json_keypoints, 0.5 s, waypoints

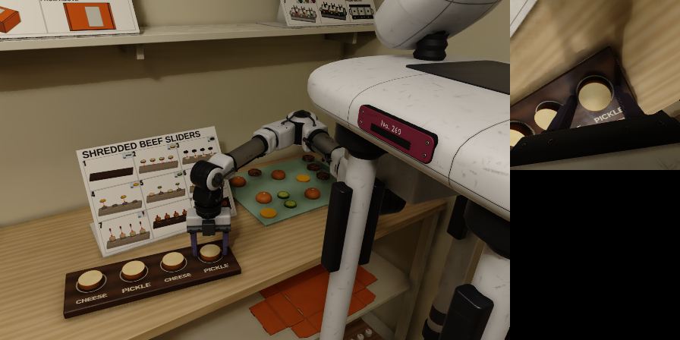R 451 335 37, 0 0 -100, -26 -96 0, 69. Base. Camera -354 518 673, 84 -32 -43, -35 -94 2
{"arm": {"points": [451.4, 334.3, 157.0, 462.7, 377.3, 37.0, 439.2, 291.9, 36.9]}, "base": [0.0, 0.0, 0.000]}

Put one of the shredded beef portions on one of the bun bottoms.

{"arm": {"points": [458.3, 325.1, 182.3, 469.6, 368.1, 62.4, 446.2, 282.7, 62.3]}, "base": [-0.4, 0.2, 0.000]}
